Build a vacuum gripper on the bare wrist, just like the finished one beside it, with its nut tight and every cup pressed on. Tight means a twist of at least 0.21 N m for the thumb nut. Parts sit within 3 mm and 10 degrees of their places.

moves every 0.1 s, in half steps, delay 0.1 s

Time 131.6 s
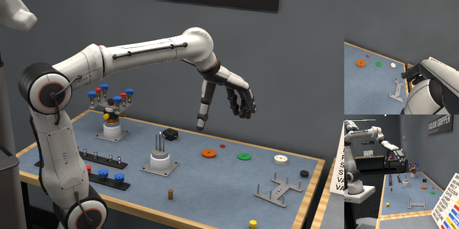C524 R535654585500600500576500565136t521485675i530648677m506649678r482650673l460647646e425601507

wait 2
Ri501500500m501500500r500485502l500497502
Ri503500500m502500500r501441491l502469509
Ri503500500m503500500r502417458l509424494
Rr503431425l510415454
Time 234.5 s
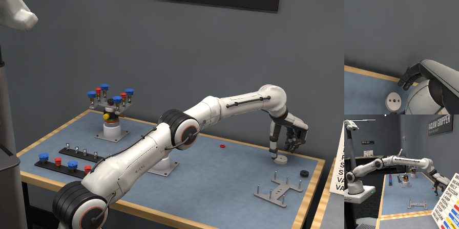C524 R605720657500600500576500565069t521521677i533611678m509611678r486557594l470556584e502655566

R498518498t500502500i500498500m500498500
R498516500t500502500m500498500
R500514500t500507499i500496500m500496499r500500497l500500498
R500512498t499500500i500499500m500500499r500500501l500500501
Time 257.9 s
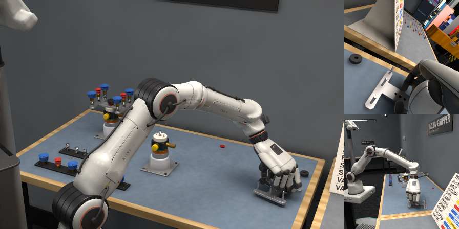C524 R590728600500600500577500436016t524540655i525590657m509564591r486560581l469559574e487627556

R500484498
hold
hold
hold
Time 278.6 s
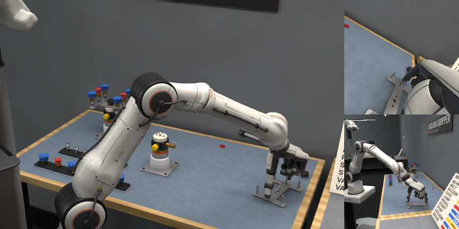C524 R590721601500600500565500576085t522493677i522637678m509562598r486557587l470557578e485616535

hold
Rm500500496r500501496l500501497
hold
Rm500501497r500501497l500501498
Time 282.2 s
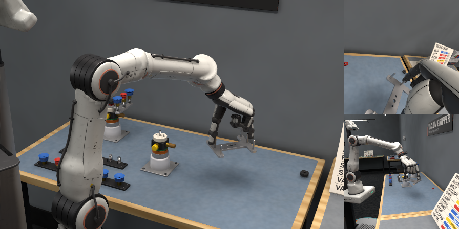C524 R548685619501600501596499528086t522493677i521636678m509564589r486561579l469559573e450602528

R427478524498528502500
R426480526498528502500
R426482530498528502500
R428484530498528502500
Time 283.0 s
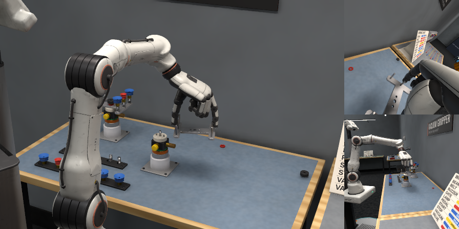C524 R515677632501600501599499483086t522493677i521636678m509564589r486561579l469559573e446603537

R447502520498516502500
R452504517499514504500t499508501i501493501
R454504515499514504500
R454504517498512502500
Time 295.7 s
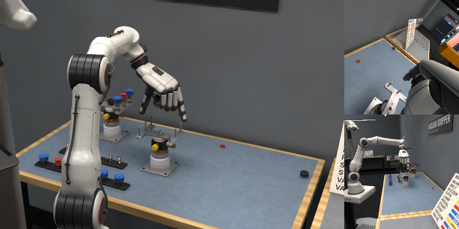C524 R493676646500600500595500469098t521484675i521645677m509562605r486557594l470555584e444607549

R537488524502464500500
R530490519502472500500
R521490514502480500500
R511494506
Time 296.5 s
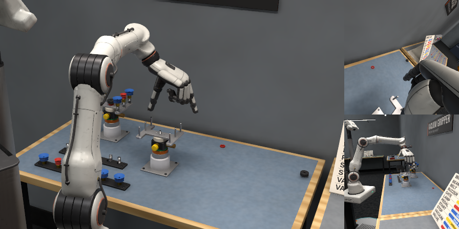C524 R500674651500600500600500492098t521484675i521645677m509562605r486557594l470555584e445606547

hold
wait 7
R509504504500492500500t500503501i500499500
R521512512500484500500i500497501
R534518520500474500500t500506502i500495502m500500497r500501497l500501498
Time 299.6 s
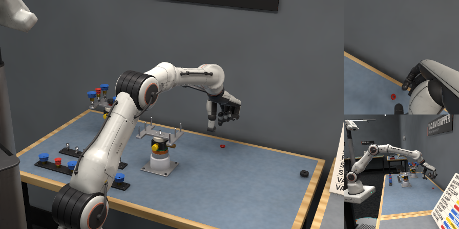C524 R545709680500600499553501585022t523534657i524594656m509562604r486557593l470556584e474625566

R525548512502492500500t501503499
R523550512502490500500t500504499i500497499m500500499r500500499l500500499
R520548510502490500500t500503500i500499500m499500500r499500500l500500501
R516538507502494500500i500499500r500500499l500500501
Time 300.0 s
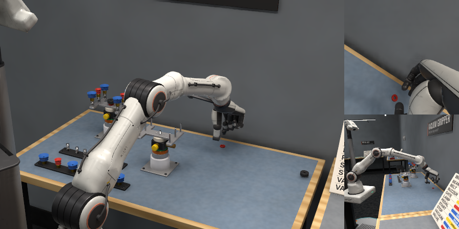C524 R551722684500600499546501589019t524537654i524593656m509562605r486557593l470556584e481635572

R511526506502496500500t500503500i500497499m500500497r500500497l500500498
R505512503t500499500i500499500m501500500r501500500l500500499
Rt501501500i500501500m500500501r500500501l500500501
Rl500500502
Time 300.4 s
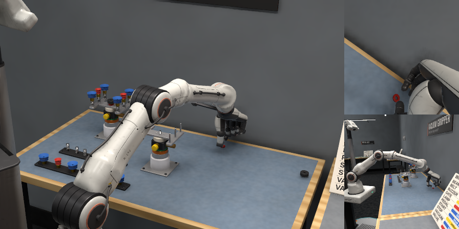C524 R553727685499600499543501590016t524539654i525591656m509561603r486557592l470556583e483638573

R499498496502500500500t500501500l500500501
hold
hold
hold
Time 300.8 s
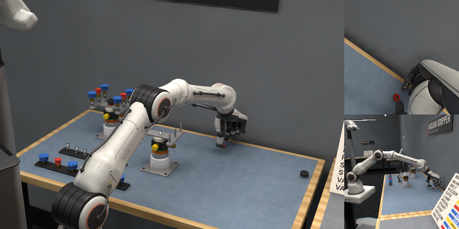C524 R553727685500600500543500590017t524540654i524593656m509561605r486557594l470556585e482638573

R500496498
R500494500
hold
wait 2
R497500496
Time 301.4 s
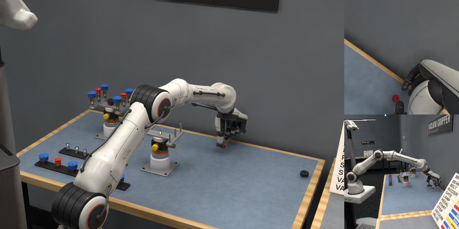C524 R553727685500600500543500590017t524540654i524593656m509561605r486557594l470556585e482638573

R497502496
R498506498
R498510498
R497510496
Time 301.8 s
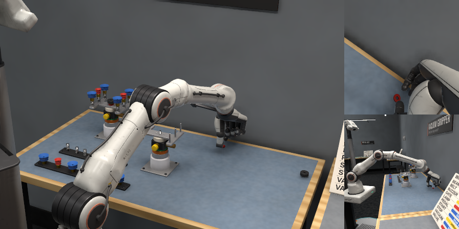C524 R552729685500600500543500590017t524540654i524593656m509561605r486557594l470556585e482638573

R497506496
R497504496
R500506498
R500506498
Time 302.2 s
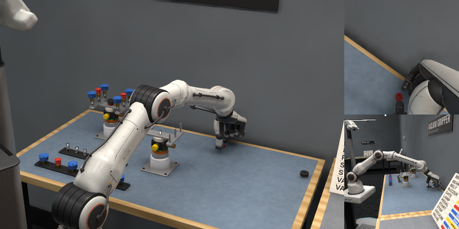C524 R552730685500600500543500590017t524540654i524593656m509561605r486557594l470556585e482638573

R500504498
R500502498
R500502498
hold
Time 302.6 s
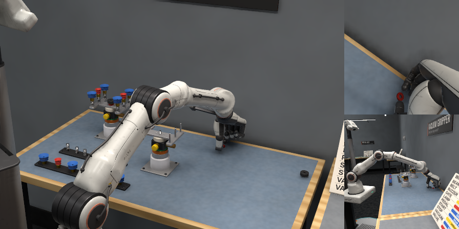C524 R552731685500600500543500590017t524540654i524593656m509561605r486557594l470556585e483639573

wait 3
R501496496t500503500i500498500
Rt500505500i500495500
hold
R500498498i500495500
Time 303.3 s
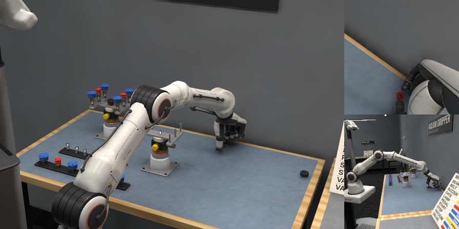C524 R552731685500600500543500590012t524543654i525591657m509561605r486557594l470556585e483639573

Rt500502500i500495500
Ri500495500
Rt500502500i501495500
Rt500503500i501494499
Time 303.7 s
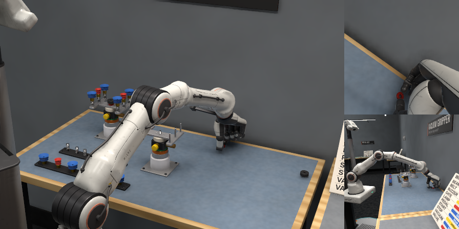C524 R552732685500600500543500590006t524546654i525586657m509561605r486557594l470556585e483639573

Rt500503500i501494499
Rt500504500i500495500
Rt500501499i500498499m500501500l500500499
Rt501503498i501497498m500500496r500500496l501500496
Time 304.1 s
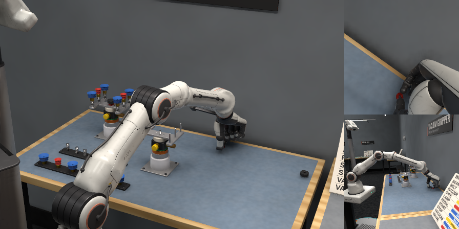C524 R552731685500600500543500590003t524547655i526582658m509561605r486557594l470556585e483639573

Rm500500495
Rt501505498i501495498m500500495r500500496l501501496
Rm500500495r500500496l501501496
Rm500500496r500501496
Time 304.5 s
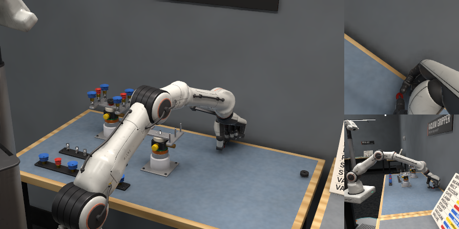C524 R552731685500600500543500590004t525547655i526582657m509562599r486557589l470556580e483639573

Rm500500496r500501496l500500497
Rm500500496r500501496l500501497
hold
Rm500501497r500501497l500501498
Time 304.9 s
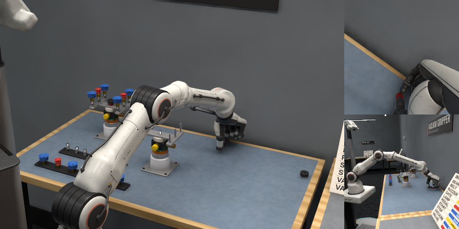C524 R552731685500600500543500590004t525547655i526582657m509562593r486558583l470558575e483639573

hold
Rm500501499r499502498l500501499
hold
R500500498
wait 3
R500498498
R500494498
R498490498
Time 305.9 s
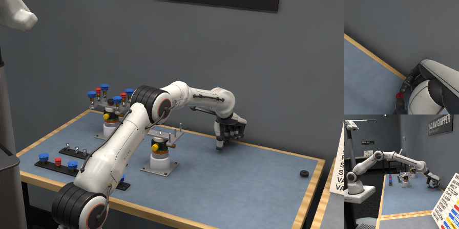C524 R552731685500600500543500590004t525547655i526582657m509563592r486560581l469559574e483639573

R498486498
R500484498
R502480498
R502478498
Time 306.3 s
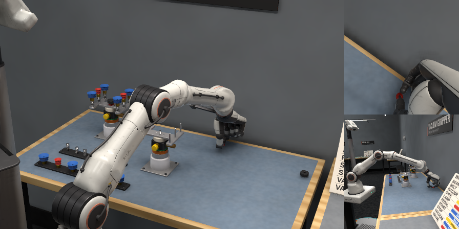C524 R552728685500600500543500590004t525547655i526582657m509563592r486560581l469559574e482638573

R500482498
R500486498
hold
hold
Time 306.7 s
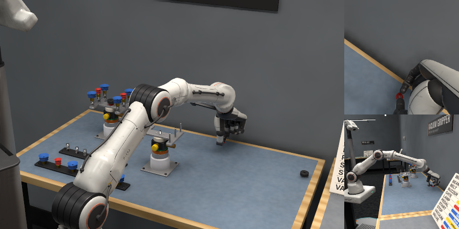C524 R552726685500600500543500590004t525547655i526582657m509563592r486560581l469559574e482637573

hold
R497482494
R492464489
R483444487
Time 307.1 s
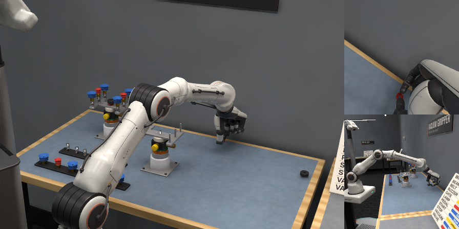C524 R551722685500600500543500590004t525547655i526582657m509563592r486560581l469559574e481635571

R477432488
R479424488
R481426483
R478430480
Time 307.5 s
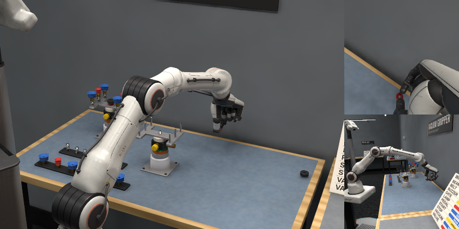C524 R547707682500600501544499590004t525547655i526582657m509563592r486560581l469559574e477628567

R473432477
R460438471
R448444463
R434454453
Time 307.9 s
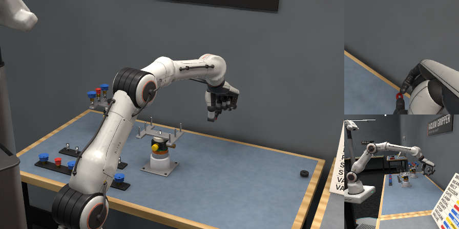C524 R538694676500600501544499590004t525547655i526582657m509563592r486560581l469559574e470618559

R429464448500500500500
R428470444
R431470446
R429472448498498500500
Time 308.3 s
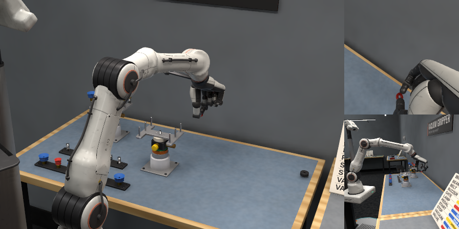C524 R523687665501600502544498590004t525547655i526582657m509563592r486560581l469559574e458608546

R430474452
R426474453
R426472451500500502500
R427476449
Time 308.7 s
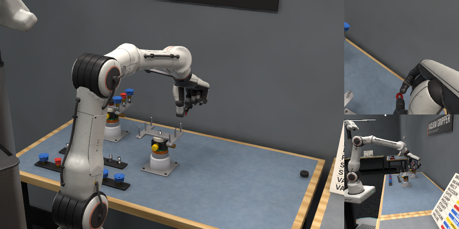C524 R507682656501600503544497590004t525547655i526582657m509563592r486560581l469559574e448602532

R434484449498498500500
R445498457
R457512467
R464522472
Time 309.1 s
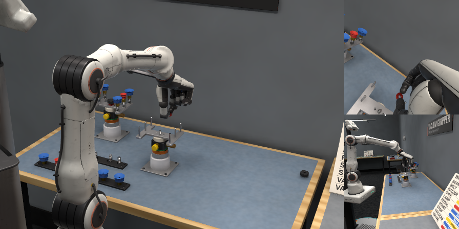C524 R495681647502600503543496590004t525547655i526582657m509563592r486560581l469559574e441600520

R469524475
R478524482
R488522488
R497522493
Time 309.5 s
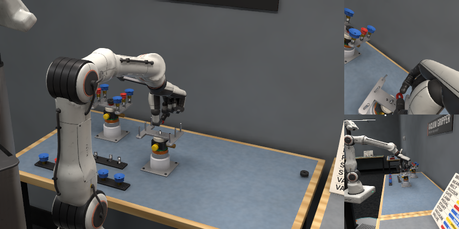C524 R490687643502600502543497590004t525547655i526582657m509563592r486560581l469559574e439600517

R501520496
R502518498
R502512500
hold
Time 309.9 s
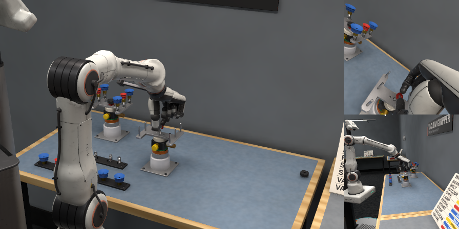C524 R490691643501600502543498590004t525547655i526582657m509563592r486560581l469559574e440600518

hold
hold
R500500498
R498500498
R498502498
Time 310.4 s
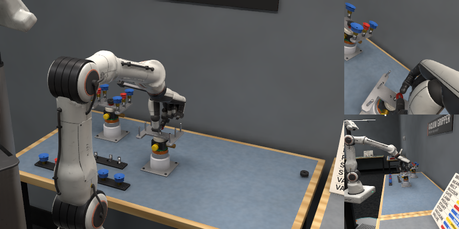C524 R490691643501600502543498590004t525547655i526582657m509563592r486560581l469559574e440600518

R498502498
R498504498
hold
R500502498
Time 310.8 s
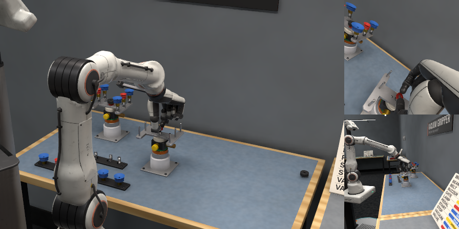C524 R489692643501600502543498590004t525547655i526582657m509563592r486560581l469559574e440600518

hold
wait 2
R502500500
hold
R500502500
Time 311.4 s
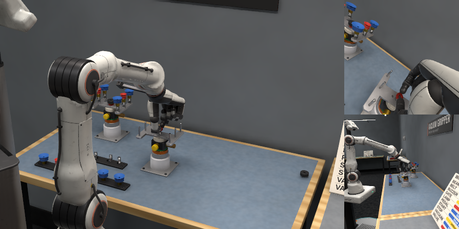C524 R490693643501600502543498590004t525547655i526582657m509563592r486560581l469559574e440600519

R500504498
R499506496
R502506498
R502504500
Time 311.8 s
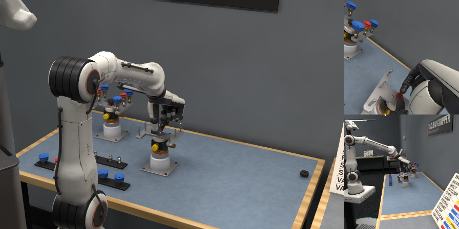C524 R490694643501600502543498590004t525547655i526582657m509563592r486560581l469559574e440600519

R502506500
R500506498
R500506498
R500502498
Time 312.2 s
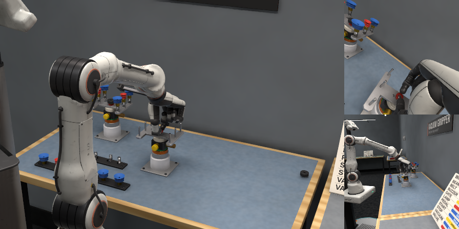C524 R490695643501600502543498590004t524547655i526582657m509563592r486560581l469559574e440600519

R498502498
hold
hold
hold
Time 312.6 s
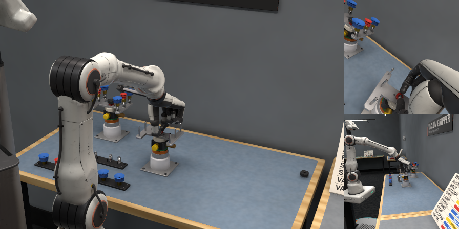C524 R490696643501600502543498590004t524547655i526582657m509563592r486560581l469559574e440600519

Rt500503499i500498499
Rt501500500i500499500
Rt500499500i500501500
Rt500498500i500502500
Rt500497500i500503500
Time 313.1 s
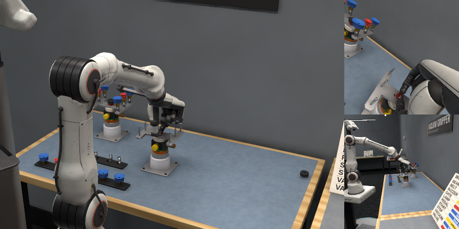C524 R489696643501600502543498590005t524546655i526583657m509563592r486560581l469559574e440600519

Rt500494500i499509500m500499505r500498503l500499502
Ri499509500m500500508r500498506l500500505
Rt500497500m500499510r500499505l500500505
Rm500500508r500500503l500500504
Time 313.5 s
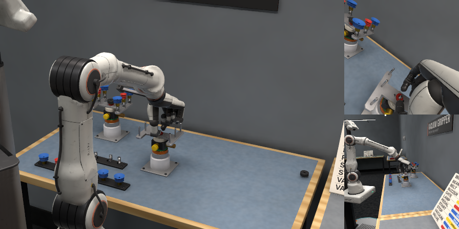C524 R489696643501600502543498590015t524540655i525592657m509562600r486558586l469558578e440600519

Rr500500503l501497505
Rm500500503l501497505
Rt500501500r500500503
Rr500500503
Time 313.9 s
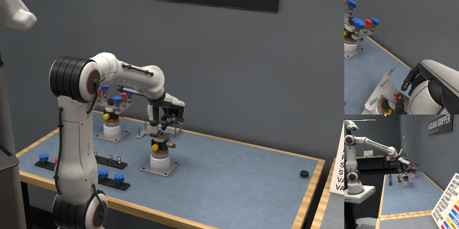C524 R489696643501600502543498590015t524540655i525593657m509562605r486558590l470555584e440600519

Rr500500503
hold
Rr500499502
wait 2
R502490498
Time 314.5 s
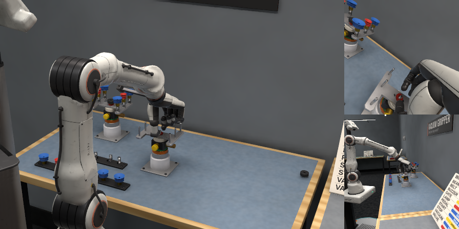C524 R489696643501600502543498590015t524541655i525593657m509561605r486557594l470555584e440600519

R500480498
R500468498
R500458500
R502454498
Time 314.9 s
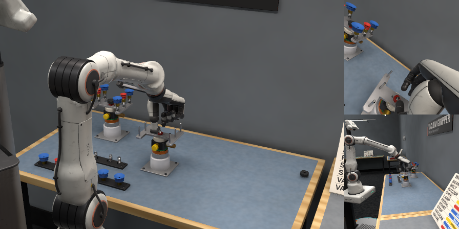C524 R489690643501600502543497590015t524541655i525593657m509561605r486557594l470555584e440600518

R507456497
R524458500500506502500
R542458504498514502500
R552464508496516501500
